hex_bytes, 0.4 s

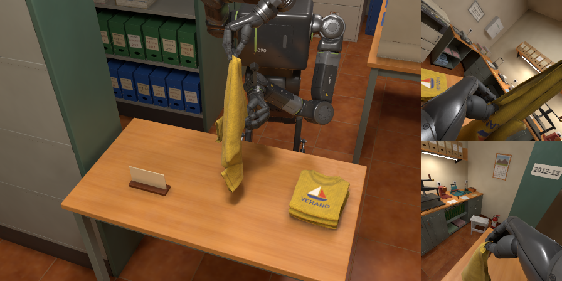R 34 671 1203, -23 86 -45, -97 -18 14, 0, tips 16 42 125, 23 54 127, 3 48 126, -12 47 121, -28 49 109. L 74 928 1222, -65 8 -76, -76 0 65, 0, tips 16 -39 125, 22 -51 126, 3 -47 125, -13 -47 122, -27 -49 110. Base. Camera 1260, -3 64 77, 100 5 0

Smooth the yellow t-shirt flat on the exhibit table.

7BA8588208778166ACFFF80080080080080080080080080080080080080080080085A7087977246DD860FFD800800800800800800800800800800800800800800800800800800
